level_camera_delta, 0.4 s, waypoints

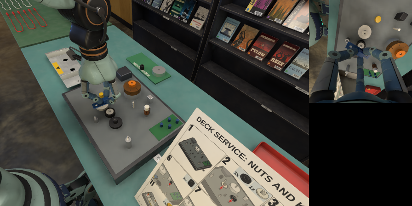R -125 367 337, 0 100 0, 86 0 50, 16, tips 0 -16 146, 14 8 146, -14 7 145. Base. Camera 1295, 5 75 66, 100 -6 0

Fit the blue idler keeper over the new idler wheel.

R489513490500486500497t500500500i499500499m502500499 B500500500
